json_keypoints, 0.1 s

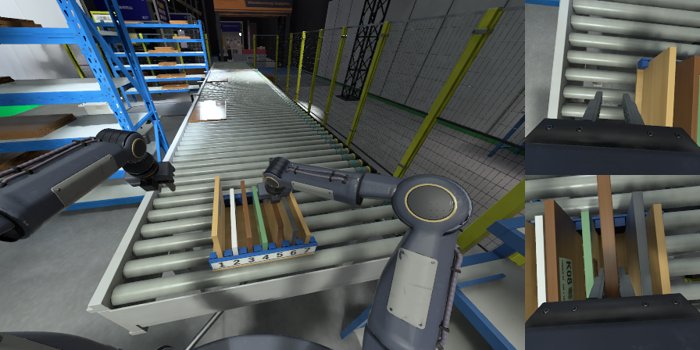R 556 -32 339, 42 6 -90, 17 -99 1, 18. L 491 320 454, 41 7 -91, 17 -99 0, 34. Base. Head 0 37. Camera 60 0 837, 80 0 -61, 0 -100 0
{"right": {"points": [505.0, -39.0, 447.7, 552.4, -12.9, 338.9, 558.9, -50.2, 339.4]}, "left": {"points": [442.1, 311.8, 563.4, 496.0, 293.4, 454.4, 486.8, 346.3, 454.2]}, "base": [0.0, 0.0, 0.000], "head": [0.001, 0.649]}

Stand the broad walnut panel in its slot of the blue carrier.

{"right": {"points": [504.2, -38.8, 446.0, 550.1, -3.8, 337.3, 559.3, -56.9, 337.5]}, "left": {"points": [442.1, 312.1, 563.5, 496.0, 293.7, 454.5, 486.8, 346.7, 454.3]}, "base": [0.2, 0.1, 0.001]}
